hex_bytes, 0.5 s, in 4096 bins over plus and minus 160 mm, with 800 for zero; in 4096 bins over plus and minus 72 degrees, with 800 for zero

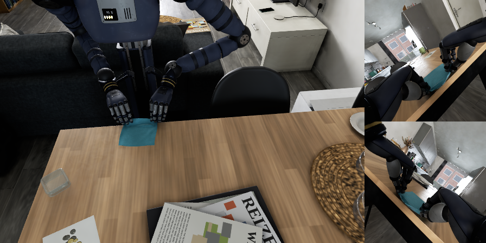R -238 694 683, 30 82 -49, 35 -57 -74, 0, tips 14 41 126, 21 51 126, 4 48 126, -12 47 122, -28 49 109. L -140 694 689, -23 88 -41, 24 46 85, 0, tips 12 -43 125, 20 -51 126, 4 -49 126, -13 -47 121, -27 -49 110. Camera 722, -2 72 69, 100 3 0

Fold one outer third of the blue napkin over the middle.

7AF88D7D89EB8A1885FFF8008008008008008008008008008008008008008008007AB7597DB69A87379CFFF800800800800800800800800800800800800800800800
